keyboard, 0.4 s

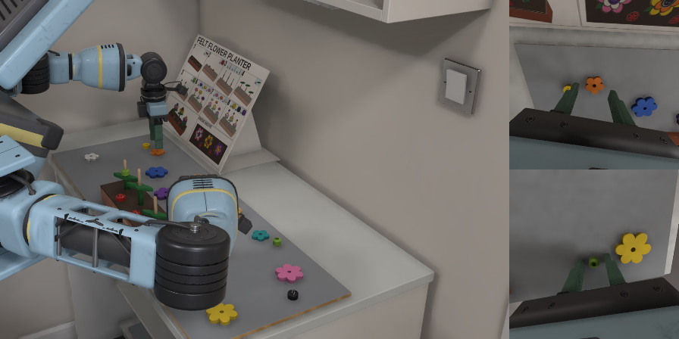R -90 760 1023, 0 100 0, 51 0 -86, 36. L -261 734 1676, 0 100 0, 34 0 -94, 54. Base. Camera 784, 1 44 90, 100 -1 0

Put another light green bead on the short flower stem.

R> x9
